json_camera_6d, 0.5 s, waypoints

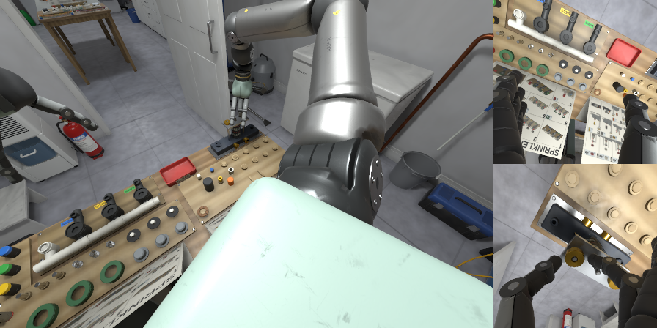R -14 -229 778, -1 62 79, -22 76 -61, 34, tips 0 -27 145, 23 96 135, 0 25 146, -23 96 135. L -388 -38 358, 0 62 79, 54 -66 52, 126, tips 0 76 145, 23 -74 147, 0 -74 147, -23 -74 147. Camera 622, 0 -62 -79
{"right": {"position": [-0.014, -0.229, 0.778], "rotation": [0.975, 0.178, -0.132, -0.221, 0.765, -0.605], "gripper": 0.034, "thumb": [0.000, -0.027, 0.145], "index": [0.023, 0.096, 0.135], "middle": [0.000, 0.025, 0.146], "ring": [-0.023, 0.096, 0.135]}, "left": {"position": [-0.388, -0.038, 0.358], "rotation": [-0.840, -0.426, 0.335, 0.542, -0.660, 0.520], "gripper": 0.126, "thumb": [0.000, 0.076, 0.145], "index": [0.023, -0.074, 0.147], "middle": [0.000, -0.074, 0.147], "ring": [-0.023, -0.074, 0.147]}}

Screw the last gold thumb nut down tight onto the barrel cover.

{"right": {"position": [-0.014, -0.230, 0.777], "rotation": [0.826, -0.440, 0.352, 0.564, 0.650, -0.510], "gripper": 0.034, "thumb": [0.000, -0.026, 0.145], "index": [0.023, 0.102, 0.130], "middle": [0.000, 0.024, 0.146], "ring": [-0.023, 0.102, 0.130]}, "left": {"position": [-0.388, -0.038, 0.357], "rotation": [-0.840, -0.427, 0.335, 0.542, -0.659, 0.520], "gripper": 0.126, "thumb": [0.000, 0.076, 0.145], "index": [0.023, -0.074, 0.147], "middle": [0.000, -0.074, 0.147], "ring": [-0.023, -0.074, 0.147]}}
